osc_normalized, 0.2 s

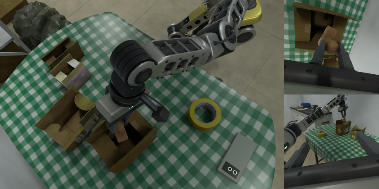R 346 -105 364, -4 100 -7, 97 6 24, 110. L 472 655 249, 29 23 -93, 73 58 37, 29. Camera 391 784 718, 3 -40 -92, -100 8 -6

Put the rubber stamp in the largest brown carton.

[0.000, 0.000, 0.000, 0.000, 0.000, 0.000, -1.00, 0.014, 0.008, -0.203, -0.067, 0.094, 0.000, 0.65]
